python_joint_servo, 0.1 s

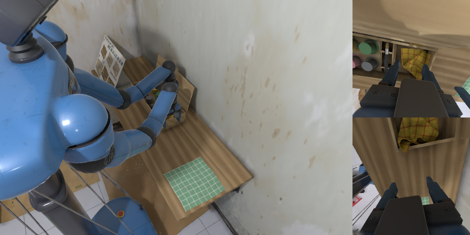R joints -42 40 57 0 -97 -49, 506 158 947, 0 0 -100, 100 1 0, 80. L joints 14 31 73 1 -101 -13, 603 328 953, 5 0 -100, 1 -100 0, 60. Torso joints 756. Base. Camera 78 -659 1900, 35 62 -71, 87 -50 -1
right.servo_j([-0.729, 0.692, 0.994, -0.004, -1.695, -0.849])
right.gripper.move(0.080)
left.servo_j([0.238, 0.533, 1.281, 0.023, -1.771, -0.223])
left.gripper.move(0.060)
torso.move(0.756)
base.move(0.000, 0.000, 0.000)

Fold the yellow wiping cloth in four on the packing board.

right.servo_j([-0.729, 0.693, 0.991, -0.004, -1.695, -0.848])
left.servo_j([0.254, 0.528, 1.238, 0.021, -1.737, -0.214])
left.gripper.move(0.028)
